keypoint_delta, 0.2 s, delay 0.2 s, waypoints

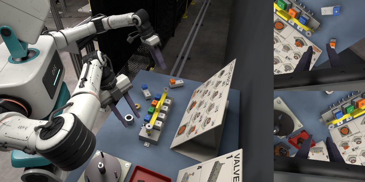R -46 556 453, 39 91 -16, 81 -25 53, 46. L 102 555 799, 39 91 -17, -32 30 90, 45. Base. Camera 1606, -3 67 74, 100 4 0

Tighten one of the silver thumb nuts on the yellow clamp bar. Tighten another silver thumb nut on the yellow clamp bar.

done
